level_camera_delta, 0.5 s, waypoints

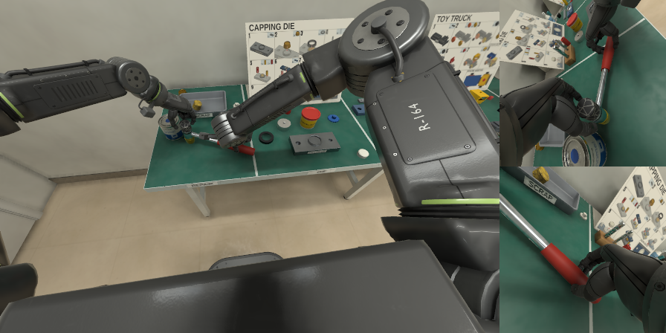R -38 463 389, 0 100 0, 23 0 97, 23, tips 13 21 104, 20 56 105, 6 57 105, -9 36 47, -18 35 42. L -219 396 429, -17 98 3, -85 -13 -52, 27, tips 13 -12 105, 12 -66 105, 6 -36 62, -9 -34 55, -18 -33 50. Base. Camera 493, 0 84 55, 100 0 0

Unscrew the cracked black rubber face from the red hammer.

R500502500500500500485t503517495i499494499m499491497r500500500l500500500 L503500500488581500500t500500500i500500500m500500500r500500500l500500500 B500500500
